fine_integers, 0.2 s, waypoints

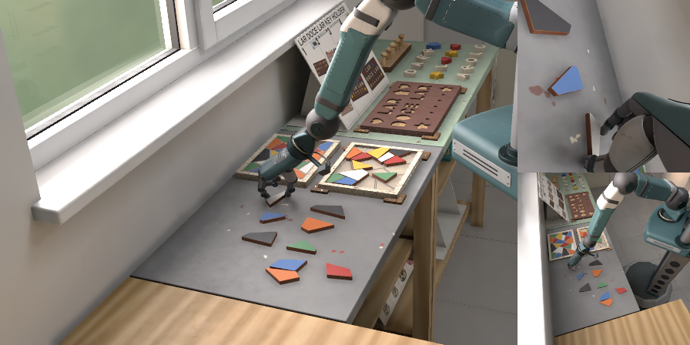R 488 443 16, 35 -12 -93, 29 96 -1, 21, tips 15 22 124, 15 72 126, 7 44 74. Base. Camera -1030 974 866, 85 -28 -44, -34 -94 -8
48750,44266,1607,4076,27381,-935,2114,1486,2169,12410,1510,7205,12554,650,4361,7382,0,0,0

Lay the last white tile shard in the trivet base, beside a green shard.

48700,44710,1607,1450,25759,-667,2089,1492,2173,12410,1534,7187,12494,645,4374,7321,108,1,3
